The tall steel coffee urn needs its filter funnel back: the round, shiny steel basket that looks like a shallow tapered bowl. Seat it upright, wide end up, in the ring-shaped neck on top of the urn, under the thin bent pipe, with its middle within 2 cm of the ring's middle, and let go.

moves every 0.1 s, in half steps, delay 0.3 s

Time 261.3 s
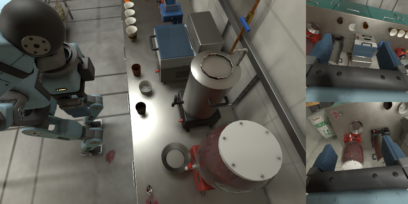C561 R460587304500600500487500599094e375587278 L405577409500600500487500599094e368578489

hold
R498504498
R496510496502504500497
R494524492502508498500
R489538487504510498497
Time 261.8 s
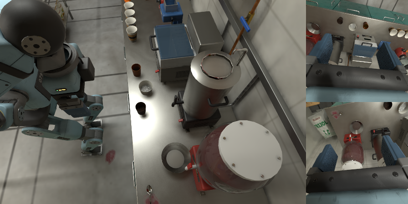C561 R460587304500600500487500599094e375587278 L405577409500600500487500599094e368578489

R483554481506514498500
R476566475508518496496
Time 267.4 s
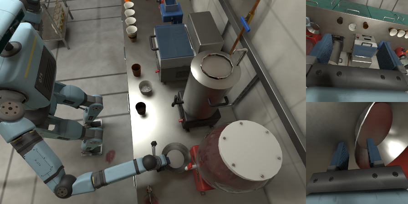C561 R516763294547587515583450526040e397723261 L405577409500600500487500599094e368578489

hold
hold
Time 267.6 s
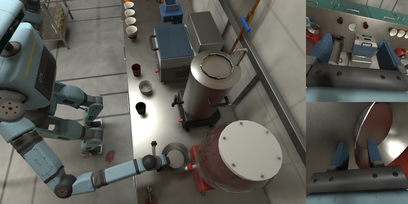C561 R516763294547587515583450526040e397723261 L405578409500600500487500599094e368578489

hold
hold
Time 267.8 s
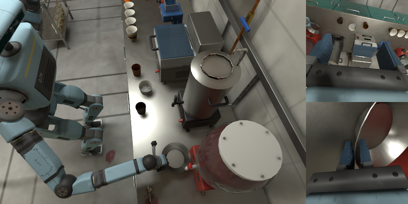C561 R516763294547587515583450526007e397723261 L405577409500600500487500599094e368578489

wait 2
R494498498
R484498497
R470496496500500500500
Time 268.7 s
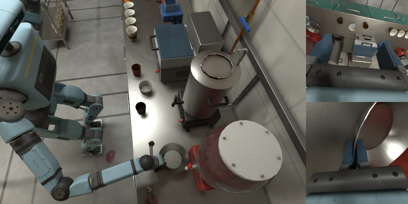C561 R511763293547587515583451526007e394723259 L405578409500600500487500599094e368578489

R450494495
R466496496
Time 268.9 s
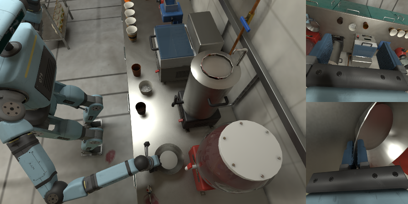C561 R504762292547587515583451526007e389721254 L405578409500600500487500599094e368578489

R480496497
R492498498
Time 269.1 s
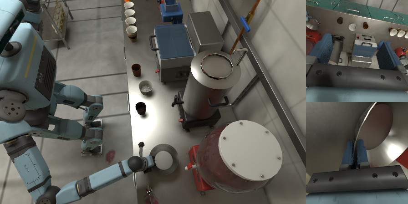C561 R497761292547587515583451526007e383718249 L405577409500600500487500599094e368578489

hold
hold
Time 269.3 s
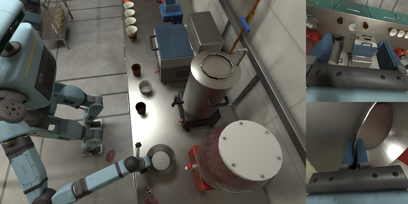C561 R494761291547587515583451526007e380717246 L405577409500600500487500599094e368578489

hold
R500498500
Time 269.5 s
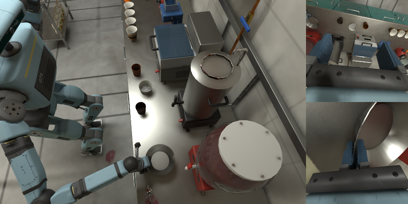C561 R493761291547587515583451526007e379716246 L405577409500600500487500599094e368578489

R500492500e500490498 L500494500e500494500
R500482500e500480498 L500484500e500482500
R500470500e498470500 L498472500e500472500
R498460500e498464500 L498462500e500464500
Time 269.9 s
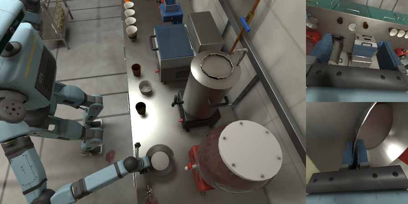C561 R493761291547587515583451526007e379716246 L405578409500600500487500599094e368578489

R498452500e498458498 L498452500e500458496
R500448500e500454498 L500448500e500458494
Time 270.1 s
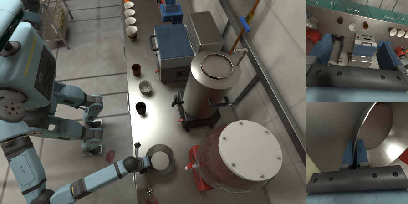C561 R493759291547587515583451526007e379714245 L405576409500600500487500599094e368576489

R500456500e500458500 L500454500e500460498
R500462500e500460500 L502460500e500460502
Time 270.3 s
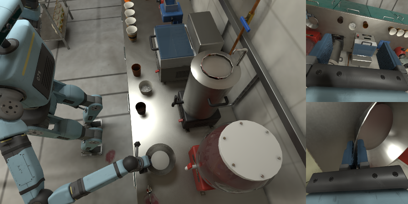C561 R493754291547587515583451526003e379710245 L405571409500600500487500599094e368572489

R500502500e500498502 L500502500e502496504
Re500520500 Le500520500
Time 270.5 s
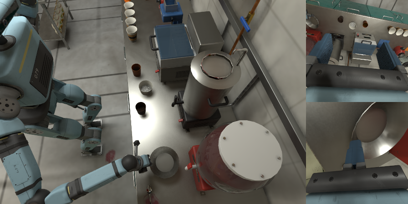C561 R493748291547587515583451526000e379705245 L405565409500600500487500599094e368567488

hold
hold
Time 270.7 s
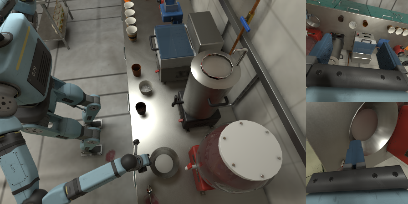C561 R493744291547587515583451526000e379700245 L405561409500600500487500599094e368563488

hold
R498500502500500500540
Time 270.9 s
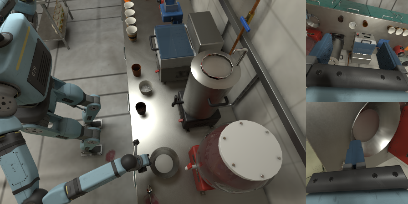C561 R493747291547587515583451526000e379703245 L405564409500600500487500599094e368565489

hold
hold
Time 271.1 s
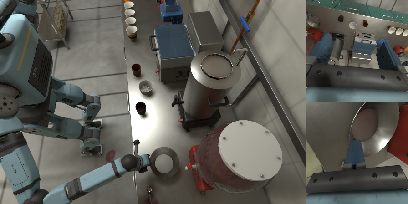C561 R493746291547587515583451526000e379703245 L405563408500600500487500599094e368565488

hold
R500500498
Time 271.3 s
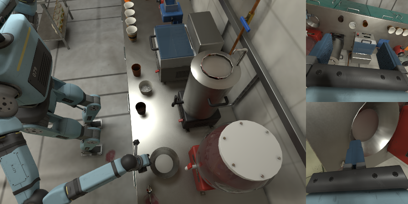C561 R493746291547587515583451526000e379703245 L404563409500600500487500599094e368565488

R498500498500502500500
R498504496500504500500
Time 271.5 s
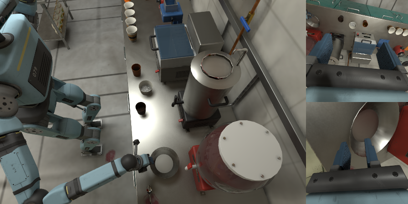C561 R493746291547587515583451526040e379703245 L405563409500600500487500599094e368565488

R495512490500508500500
R495522484500512500500
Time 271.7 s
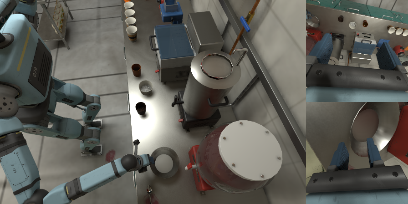C561 R493746291547587515583451526040e379703245 L405563408500600500487500599094e368565488

R503538488500512500500
R518552495500508500500
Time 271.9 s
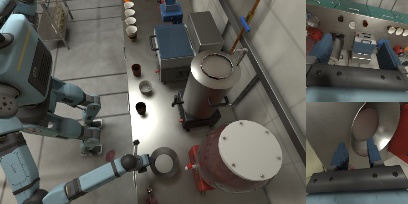C561 R493747291547587514583451525040e379703245 L405563409500600500487500599094e368565488

R524554501500504500500
R524546505
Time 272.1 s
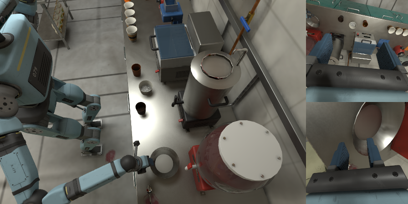C561 R492749289548587512584451521040e378703245 L405563409500600500487500599094e368565488

R518532505
R510518503
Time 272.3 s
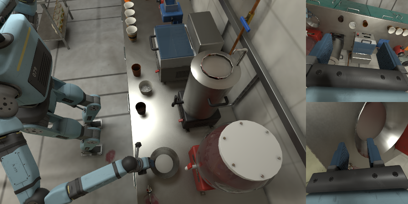C561 R494755288548587511585451518040e379707247 L404563408500600500487500599094e368565488

R506508502
R502502500 L500500500
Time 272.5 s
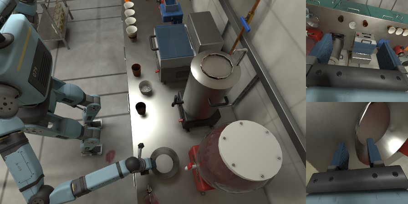C561 R497760289548587511585451518040e381710250 L405563409500600500487500599094e368565488

hold
R500500500500502500460
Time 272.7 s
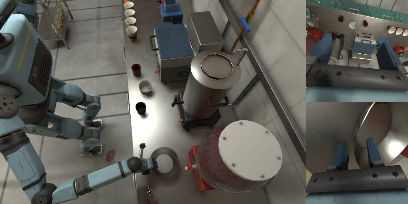C561 R498763289548587510585451518040e382711251 L405563408500600500487500599094e368565488

R500500500
hold
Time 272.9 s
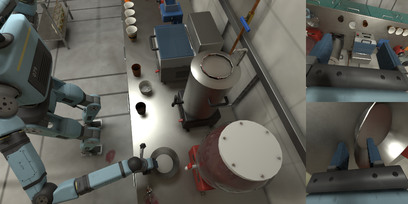C561 R498763289548587510585451518040e382712252 L405563409500600500487500599094e368565488

hold
hold
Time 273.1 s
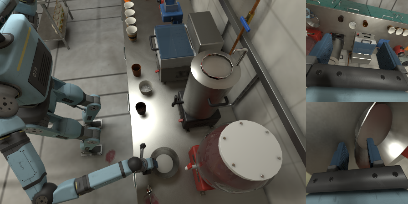C561 R498763289548587510585451517040e382712252 L405563409500600500487500599094e368565488

hold
hold
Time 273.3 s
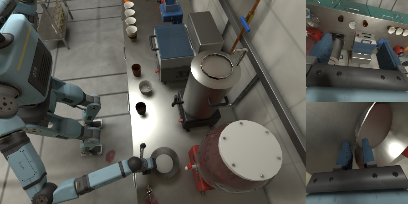C561 R498763289548587510585451517012e382712252 L405563408500600500487500599094e368565488

hold
L500498500
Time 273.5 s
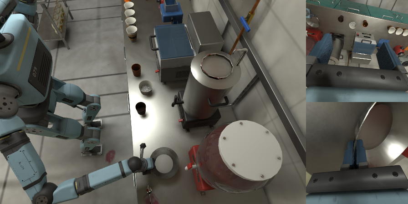C561 R498763289548587510585451517004e382712252 L405563409500600500487500599094e368565488

R500492500e502486498 L500490500e500490500
R500478500e502472498 L500478500e500478500
R500462498e500462498 L500466500e498464500
R498452500e498458498 L498454500e490454497
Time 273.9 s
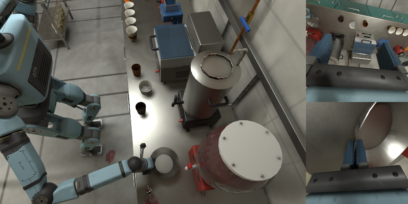C561 R498763289548587510585451517004e382712252 L405563409500600500487500599094e368565488

R500444500e500454498 L498448500e481448491
R500448500e500456498 L498452500e484450493
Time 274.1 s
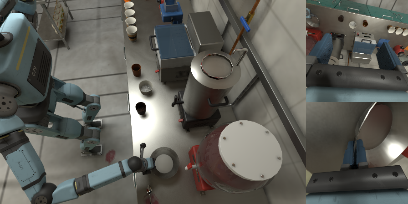C561 R498761289548587510586451517004e382709251 L405561408500600500487500599094e368563488

R500456500e500458498 L498458500e496456498
R500462502e498460500 L500460500e502460502
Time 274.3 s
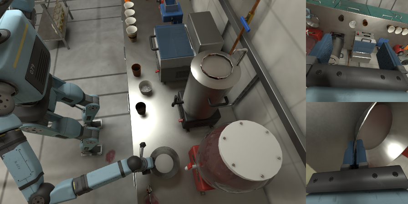C561 R498756289548587510586451517004e382704251 L405556409500600500487500599094e367558488

R500462502e498460500 L502462502e504462502
R500458500e498460500 L500460502e498458500
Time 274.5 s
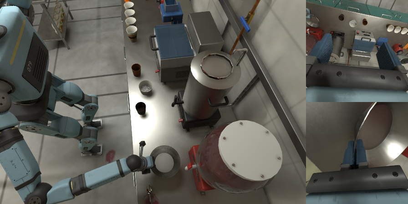C561 R498750289548587510585451517004e382699251 L405550409500600500487500599094e365552487

R500458500e500460500 L498460500e500460500
R498460500500500498500e500460500 L498460498e504462500
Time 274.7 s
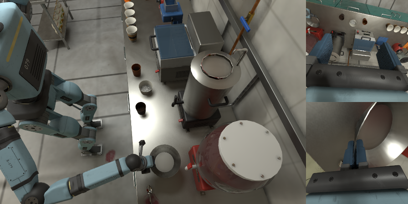C561 R498745289548587510586451517004e382694251 L405546408500600500487500599094e365548487

R500458500e498460500 L500460500e500460500
R500460500e500460500 L500460500e500460500
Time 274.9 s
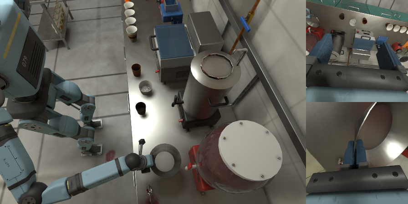C561 R498741289548587510586451517004e382690251 L405541409500600500487500599094e365543487

R500466500e500462502 L500468500e512466507
R500478500e500470502 L500480500e521478511
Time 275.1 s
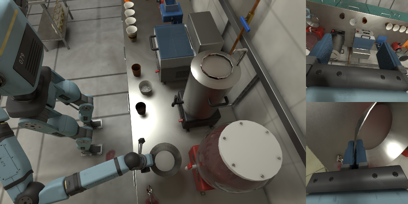C561 R498736289548587510585451517004e382686251 L405537408500600500487500599094e365539487

hold
hold
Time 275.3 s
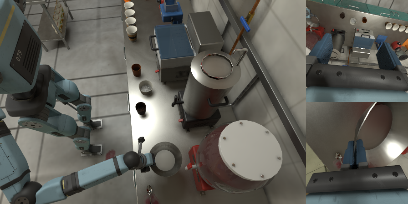C561 R498732289548587510585451517004e382681251 L405532408500600500487500599094e365534487

hold
L498498500
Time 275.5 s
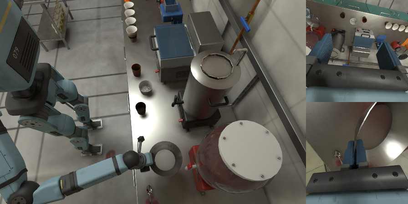C561 R498729289548587510585451517004e382677251 L405530408500600500487500599094e368531488

hold
R498496500
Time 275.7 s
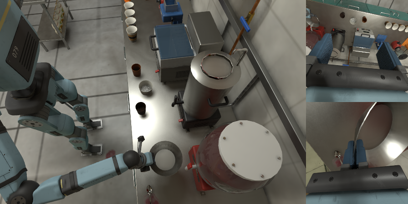C561 R498730289548587510585451517004e382677252 L405530409500600500487500599094e368531488

R494492500
R486482503
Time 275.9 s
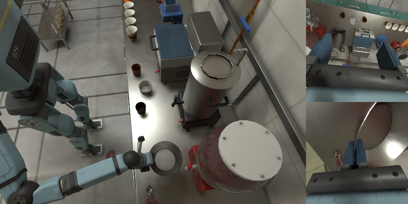C561 R498729289548587510585451517004e382677251 L405530408500600500487500599094e368531488

R478468507
R475452516500500500500
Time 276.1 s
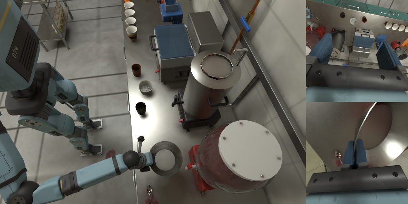C561 R498729289548587510585451517004e382677251 L405530409500600500487500599094e368531488

R476436530500498502500
R483426545500498502500
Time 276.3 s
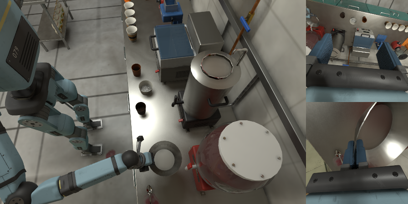C561 R497728289548587510585451517004e381676250 L405530409500600500487500599094e368531488

R489418557500500502500
R496416564500500504500
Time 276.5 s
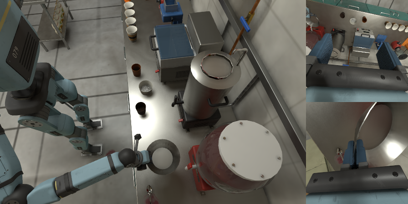C561 R494723291548587510585451517004e379674248 L405530408500600500487500599094e368531488

R500418568500500504500
R504420570498500504500
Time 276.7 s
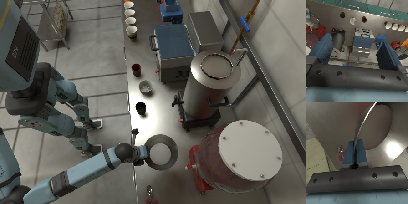C561 R492715296547588510586452518004e380672247 L405530408500600500487500599094e368531488

R504420572e554494531
R504418572500500502500
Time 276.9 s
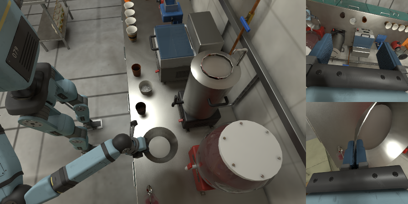C561 R491705303546588510587453518004e383672248 L405530409500600500487500599094e368531488

R504420570500500504500
R502420572500500504500
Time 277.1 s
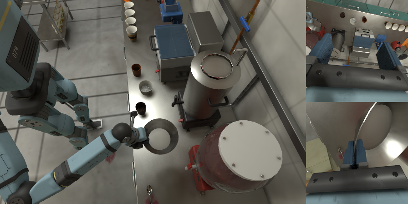C561 R491697310544589509587455518004e388672252 L405530408500600500487500599094e368531488

R502420572500500504500
R504420570
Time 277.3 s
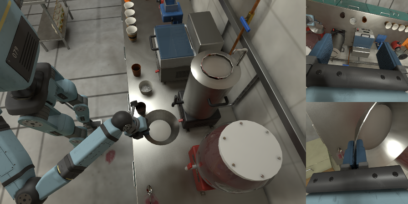C561 R492688318543590509588456518004e395671255 L405530409500600500487500599094e368531488

R506420570500500502500
R508420570500500504500e566470558
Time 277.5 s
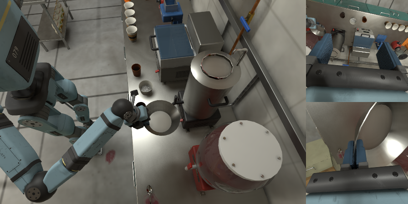C561 R492679326542591509589458518004e401670260 L405530409500600500487500599094e368531488

R512420569500500504500
R518422569500500504500e564454562
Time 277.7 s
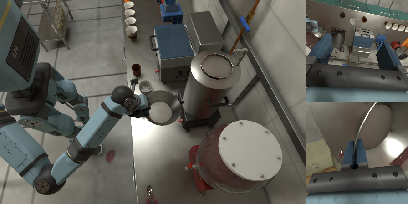C561 R492670334540591508589459518004e408669266 L405530409500600500487500599094e368531488

R526424569500500504500e561428550
R536426564498500506500e557408543
